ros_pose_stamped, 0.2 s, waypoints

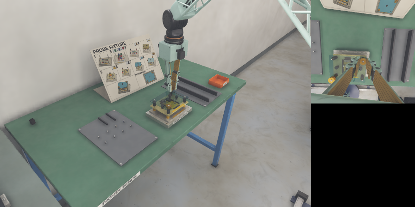R 898 -262 120, 0 0 -100, -8 -100 0, 25. Base. Camera 277 534 710, 55 -60 -57, -73 -68 1
pose: {position: {x: 0.8976, y: -0.2624, z: 0.1202}, orientation: {x: 0.999, y: -0.040, z: -0.001, w: 0.002}}
gripper: {position: 0.0250}
base: {forward: 0.0000, left: 0.0000, turn_left: 0.000}

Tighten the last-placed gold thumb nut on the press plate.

pose: {position: {x: 0.8976, y: -0.2619, z: 0.1211}, orientation: {x: 0.999, y: -0.041, z: -0.001, w: 0.002}}
gripper: {position: 0.0403}
base: {forward: 0.0000, left: 0.0009, turn_left: 0.000}
